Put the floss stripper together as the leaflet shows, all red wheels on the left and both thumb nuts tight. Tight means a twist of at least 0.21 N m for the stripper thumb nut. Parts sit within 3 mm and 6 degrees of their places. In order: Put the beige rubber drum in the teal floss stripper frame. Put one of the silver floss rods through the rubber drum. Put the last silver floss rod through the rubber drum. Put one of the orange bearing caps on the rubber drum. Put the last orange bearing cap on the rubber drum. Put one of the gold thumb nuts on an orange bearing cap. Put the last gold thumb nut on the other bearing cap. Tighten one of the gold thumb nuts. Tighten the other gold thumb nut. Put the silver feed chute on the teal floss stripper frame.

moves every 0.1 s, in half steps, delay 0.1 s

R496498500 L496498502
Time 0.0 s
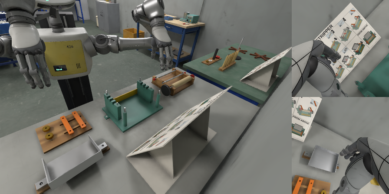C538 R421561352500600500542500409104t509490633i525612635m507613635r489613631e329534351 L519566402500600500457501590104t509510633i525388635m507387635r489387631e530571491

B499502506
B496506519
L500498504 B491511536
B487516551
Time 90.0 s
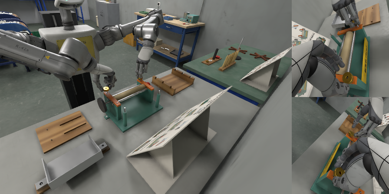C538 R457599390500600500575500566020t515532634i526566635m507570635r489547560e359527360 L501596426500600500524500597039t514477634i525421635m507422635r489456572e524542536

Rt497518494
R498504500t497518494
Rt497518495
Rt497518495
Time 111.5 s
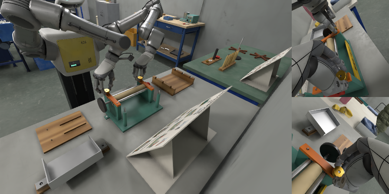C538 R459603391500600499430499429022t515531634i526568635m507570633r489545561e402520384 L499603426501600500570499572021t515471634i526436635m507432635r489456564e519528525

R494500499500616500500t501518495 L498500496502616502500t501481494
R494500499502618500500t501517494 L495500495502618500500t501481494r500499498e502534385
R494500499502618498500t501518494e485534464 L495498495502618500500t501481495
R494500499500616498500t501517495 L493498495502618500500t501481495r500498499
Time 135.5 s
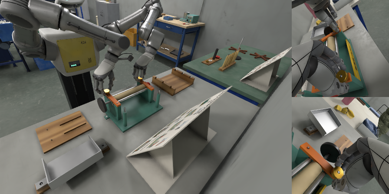C538 R459603391500600500446500416028t514525634i526570636m507570635r489543571e399518384 L500604426499600501553500585028t514476634i526432636m507431636r489457571e515522527

R498498500500458500500t500503500i500498500m500499500 L494496503498458498500t501495499i499502499m500503499
R498498500500486498500t501510498i500495499m500497498r500500499 Lt501488498i499504498m499506498r500500498
Rt501516496i499492498m500494497r500500497 Lt502482496i498506497m499509497r500500497
Rt501516496i499492498m500494497 L500500502500500500500t501487497i499505498m499508497r500500497
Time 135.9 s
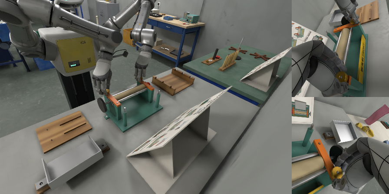C538 R458603391500600500476500403024t515528634i526569636m507567635r489543571e395516382 L499603425500600500524500597023t515473634i525436635m507432636r489457571e505508526

Rt501516496i499492497m500493497r500500497 Lt501487497i499507498m500509497r500500497
Rt501516496i499491497m500492497r500500497 Lt501486497i499508498m500511496r500500497
R500498500500504500500t501516496r500500497 L498498500500506500500t501483495i499509497m500512495r500500497
R500498500500532500500t501516496r500501497 L498500500500532500500t501482495r500499497e548560510
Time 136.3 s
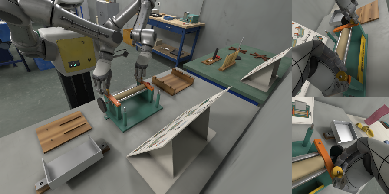C538 R459603391500600499476499403021t515530634i526568635m507566635r489543567e395516382 L499603425500600500524500597021t515472634i526437635m507432636r489457566e506510526

R500500500500562500500t501516496r500501497 L500500502500560498500t500485496i499506498m499510496r500499497
R502500500500578500500t501516496r500501497 L502500502500578500500t500486497i499503499m499508497r500499497e565594488
R502500498500594498500t501516496r500501497 L500500500500594502500t500485496i498505498m500509496
R500500498500610498500t501516496e538538501 L498500498500610502500t500484496i498508498m500511496r500499498e539566425
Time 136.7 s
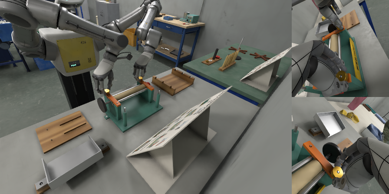C538 R459603391500600499442499419021t515530634i526568635m507566635r489544563e400519384 L499603426501600500558500581021t515472634i526436635m506433636r489456563e516523527

R500500498500616500500t501516496r500501498 L498500498500616502500t500482495i498508497
R500500496500618500500t501516496r500501499 L498500496502618502500t500483495r500498499e512542390
R499500494502618500500t501516496r500501499 L496500497502618500500t500483496i498509497
R497500494502618500500t501515495e483532464 L494500497502618500500t500483496e490526388
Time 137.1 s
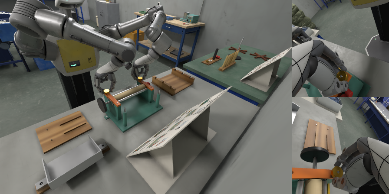C538 R459603390500600499401500489021t515530634i526569635m507567635r489546561e406527382 L499603426500600499599500512021t515471634i526435635m506433636r489454561e522535510

R498500496500616500500t501515495 L496500497502618500500t500483496m500509496
R496500497500618500500t500511497i498494498m499493497 L496498497502618498500t500486497i499508498m500506497e474508406
R496500499502618498500t500504499i499498499m500497499 L498500500502618498500t500496499i500504499m500501499e472500421
R496498499502602498500t500500501i500501500m500499500 L498500502504602498500t500501500i500502499m500497501e473490441
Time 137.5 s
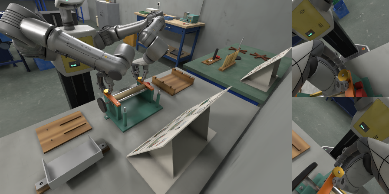C538 R458603389499600499435500576022t515530634i526567635m507569635r489546560e395530371 L498603426499600499565500424020t515471634i526431637m506437634r489453560e518538487

R500498500502522500500t500500501i500502501m500499500 L500500502502522498500t500503500e483482476
R502500502502436500500t500499500i500502500m500499499 L502500502502434498500i499502499m500496501
R504502503500394500500t500499500i500502500m500499499e571514540 L506500503500394498500t500502500m500497500
R502500504500386500500t500497499i500504500m500502499 L500498504500386500500t499503500i499499499m500496500
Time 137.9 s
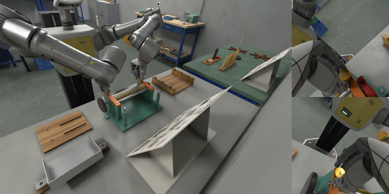C538 R458603389500600500440500580025t515529635i526569635m507571636r489546560e395531371 L498604426500600500560500420024t515473634i526431636m506434635r489453560e517536487

R496498502498384502500t499493499i500508500m500508499r500499503 L496498502500384500500t499507500i499494499m500491500r500501503
R494498501498384502500t500502500i499500500m500500499r501497511e538482544 L496498500500384500500t500499500i500501499m500502500r500503511
R496496502498384500500i499496500m500501500 L496498500498384500500t501494500i500499500e515494601
R497494504498384500500t501504501i499496501m500501501r500499507 L496496502496384500500t501494500i500499500m500505500
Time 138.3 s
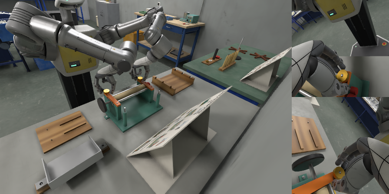C538 R459604389500600500400500507034t514525633i526575635m507576635r489545564e405529380 L499604425501600501600499494034t514477634i525428635m506427635r489455564e521534504

R496496502498384500500t500499500i500496500 L496496502496384500500t500500501m500504500e488466596
R496498500498386500500t500499500i500495500m500502500 L494496501498386500500t500497499i500501500m500502499
R496496499498402500500t500505499i500497499m500497499e470468504 L492496501498402500500t501490498i500506499m500505498r500500498e462440555
R496496500498418500500t501513497i499495498m500493498r500500497 L494498501496420500500t501483495i499509498m500508496r500500497e451426526
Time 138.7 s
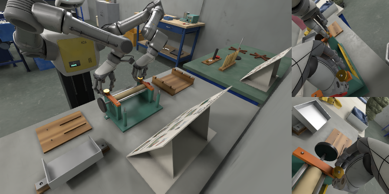C538 R459604390500600500430500428029t515527634i526569636m507576636r489543571e402521383 L500604426500600501569499572028t515473634i525427635m506432636r489456571e518526524

R498498500498430500500t502519495i499493497m500491497 L496498499496430499500t501481495i499508498m500510496r500500497
R498498500498478500500t501518495i499491497m500493498r500500497 L494498499498478498500t501482496m499511496r500500497
R494498499500538498500t501516495i499490497r500500497 L494498501500538498500t501482495m499512495r500500497e539556503
R498498500500572500500t501517495r500500497 L498498502500570500500t501481495r500500497
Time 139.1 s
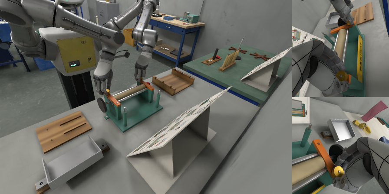C538 R459603391500600499467499406022t515531634i526569635m507570634r489543568e397517383 L499604426500600500533500594022t515472634i525434634m507432636r489456568e510514527

R496498499500592500500t501516496r500500497 L496498500500590500500t501483495m500510496r500499497e552578463
R494498499500608500500t501516495m499495498r500501497 L494498501500608500500t501484496i499506499r500499497
R494498499500614500500t501517495r500501497e532542494 L492498499500618502500t501484496r500499497e529556406
R494500499502616500500t501517495i498492498r500501497 L492498499502618502500t501484496i499508498r500499497e513542394
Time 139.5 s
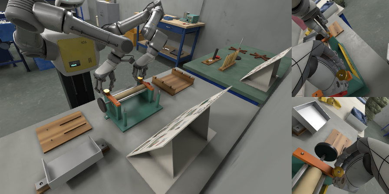C538 R460603390500600499411500454021t515531634i527567635m507570634r489544564e405524383 L500604425501600499588500547021t515470634i525431635m506434635r489455563e522533516

R494498503502616500500t501518495m500494498 L490496501502618502500t501483495m500507497e502536389
R493498505502616500500t501517495m500492498r500501498 L491498505502618500500t500484495i499509497m500504498r500499498e494530390
R493498511502616500500t501517495i498496499m500491497 L493498509502618500500t501482495i499512496m500504499r500499499e487526397
R495498511502618500500t500514496i498497499m499491497r500501499 L495500511502618500500t500486497i500511497m500502500e478514406
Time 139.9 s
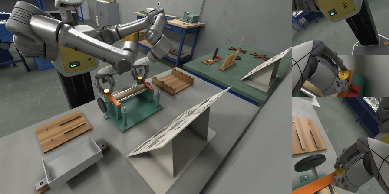C538 R459603388500600499404500528019t516532634i526564634m507572634r489545561e404529379 L499604424500600499596500473018t515469633i524430635m506439633r489454561e522537500

R499498508502618500500t500506499i500499500m500496499 L497500508502618500500t500494499i500505499m500500501e474506417
R501498508502612498500t500499500i501500500m500501500r500499501 L499500506504612498500t500501500i499500500m500498500r500501501e474500433
R505496509502540498500i500502500 L503500508504542498500i499499500m500496501e480484468
R505498505502446500500i500501500m500501500 L505500505502448498500t500502500m500497500e495482511
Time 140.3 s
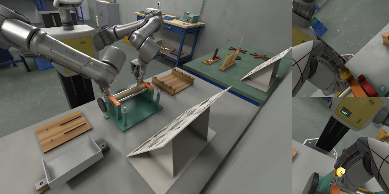C538 R457604388499600499458500591021t515532634i526564634m507573635r489546561e391530369 L498604425499600500542500409018t515469634i525429636m506440633r489454560e517538485

R507500505502398500500t500500499i500501500m500501500 L507500505500396498500i500499500m500497500
R505500505500386500500t500499500i500502500m500503500e568508544 L505500505500384500500t500501500i500497500m500497500
R499498504500382500500t499495500i500506500m500506500r500500502 L500500504500382502500t499504499i500494500m500492500r500501502
R496498502498382500500t500498500i498502500m500500501r500499510e540482545 L498500502500382500500t500499500i501502500m501496501r500502510e525506592
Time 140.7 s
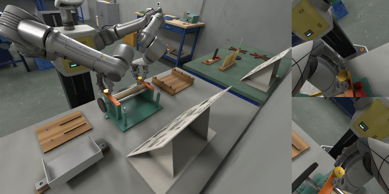C538 R459604389500600500415500553026t515529634i527569635m507574635r489545561e401531375 L499604426500600500585500448025t515473634i524428636m506434634r489455561e519535493

R496498500498382500500m500496501 L496498502500382500500t500499500i501505500
R496496502498382500500t500500501i499501500m500495500 L496496502498382502500t500500501m501498501
R496496502496384500500m500494500e493464523 L496496500496382500500i501506500e488466598
R496498500496384500500t500499500m500494499 L496496500496384500500i500505500
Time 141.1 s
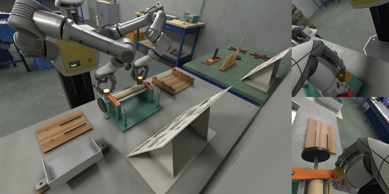C538 R459604390500600501409501458030t515527634i525572635m507573635r489544571e404523383 L500604426500600501591499542028t514474634i525431636m507429635r489457571e520530519

R496496499498396500500i500502501m500495500 L494494501496398500500t500497500i500501500m500501500e463440561
R498496498498414500500m500495500 L496496499496416500500t501490498i499504498m500504499r500500499
R498498498498426500500t500503500i500501500m500499500e467478492 L496498497498424500500t501483496i499507497m500507497r500500497e436408500
R498500500500448500500t501510498i500496499m500497498r500500498 L496498499498446500500t501482495i499508497m499509497
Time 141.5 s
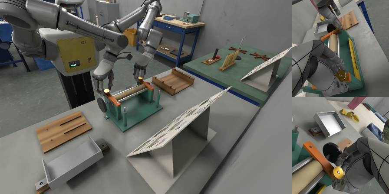C538 R459603390500600500454500411029t515526634i525574636m507568636r489544571e398518382 L500604426500600501547499588024t515472634i526433636m507429635r489457571e514520527

R498498500500476500500t501517496i499492498m499494497r500500497 L494494501496476499500t501483495r500500497
Rt501518495i499492498m499492496r500500497 Lt501482495m499510497r500500497
Rt501515497i499496499r500500497 Lt501482495i499506498r500500497
Rt501515496i500495499r500500497 Lt501483496m500511496r500500497
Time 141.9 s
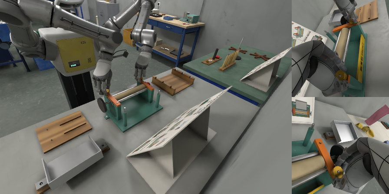C538 R459604391500600500476499403022t515530633i525570635m506567635r489544569e395516382 L499604426500600499524501597021t515470634i526435634m507429635r489456567e505509526

Rt502524492i499491497m500488495r500500497 Lt502475492i498510497m499515494r500499497
Rt502526491i499490497m500487494r500501497 Lt502472490i497511496m499516493r500499497
Rt502528490i498488496m500485494r500501497 Lt503471490i497512496m499517493r500499497
Rt502527490r500501497 Lt503471490i498512496m499518493r500499498
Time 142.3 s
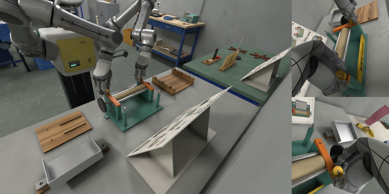C538 R459604391500600499476499403021t515531633i525569634m506567635r489544565e395516382 L499604426500600499524501597020t515469634i526436635m507429636r489456563e505508526

R500498498500518498500t502527490r500501497 L500498498502516500500t503472490
R500498498500546498500t502528491 L500498498502542500500t503471490r500498499
R502498498500564500500t502528490r500501498 L502498500500562500500t503471489m499516493e565590502
R502498498500570500500t502528490m499487494r500501499 L498496498498570502500t503470489
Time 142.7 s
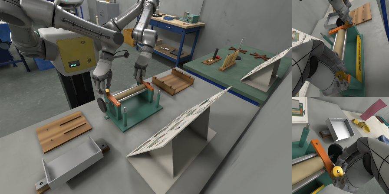C538 R459603391500600499462500407021t515530634i525569634m507566635r489546561e397518382 L499604426501600500538499593020t515470634i526436635m507431635r489454561e512517528

R498498498500572500500t502528490m499485493 L494496497500570502500t502471489i497514495
R496498500500572500500t501528490i499490497 L496496499500572502500t503471489m500514493e528546450
R494498501500572500500t501528490i498491497 L496496497500572502500t502471489
R494498501500572500500t501528490i498491497e520526498 L496496497500572500500t502471490
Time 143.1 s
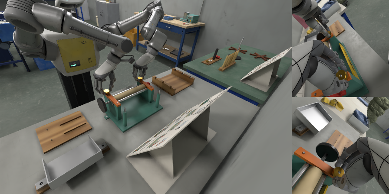C538 R460603390500600499417499444021t515531634i526568634m507568636r489546560e404524383 L499604426500600500582500557019t515469634i526435635m506432635r489453560e521531520

R498498498500556500500t501528490 L495496493500558500500t502471489
Rt501528490i498489497m499486494 L495496491500530502500t502471489m500516493
R498498496502508500500t501528490 Lt502471489m500515493
Rt501527490 L494496497t502470489m500513494
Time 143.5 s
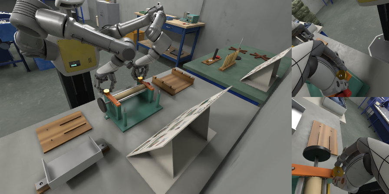C538 R459603390499600499404499471020t515531634i526568634m506567635r489546560e406526383 L500604426499600500596501529020t515470634i527436635m506432635r489453560e522534514

Rt501527490 Lt502470489
Rt500514496i499494498m500492497 Lt501484496i498506498m500507498
Rt500501500i500501500m500499500 Lt500501500i500501500m499500500
Rt500499500m500501500 Li500499500m500499500
Ri500501500
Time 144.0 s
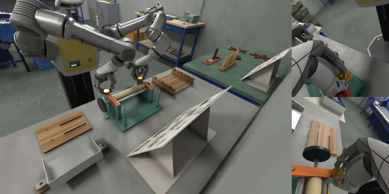C538 R459603390499600500404499472021t515530634i527568635m505567636r489546560e406526383 L499604426499600500596501529021t515471634i526435635m506432635r489453560e522534514

Rt500500499i500501500m500501500 Lt500499500i500499500m500499500
Ri500502500m500501500 Lt500499500i500499500m500498500
Rt499497499i500505500m500505499 Lt500502499i500495500m500495500
Rt499493500i500509500m501512499r500498505 Lt499505499i500487499m500491500r500502505
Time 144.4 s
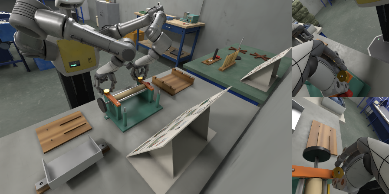C538 R459603390499600500404499473026t515528634i526571635m505569636r489546560e405526383 L499604426499600500596501528026t514474635i527433635m506430635r489453560e522534514

Rt499492501i499508501m501512500r500497507 Lt499507499i499487500m500491500
Rt499496501m501507501r500497507 Lt499504500i499492500r500501506
Rm501501500r500499506 Lt500500501r500501506
Rt500501500r500500504 Lt500498500r500501505
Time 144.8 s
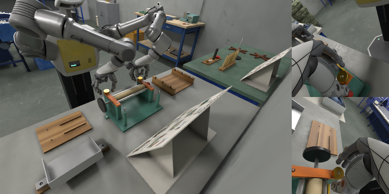C538 R459603390499600500404499473043t514521634i526580636m506581636r489543568e406526383 L499604425499600500596501528043t514480634i526421635m506421635r489455566e522534514

Lr500501504
Rr500500501 Lt500499500
hold
hold
Le505512495
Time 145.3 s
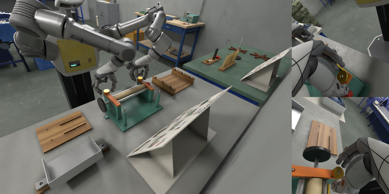C538 R459603390499600500404499473042t514522634i525580636m507580635r489543571e406526383 L499604426499600500596501528041t514478634i526421635m506421635r489456571e522535514

L496498500e514534500
Le523554503
Le525564503
Le522564499
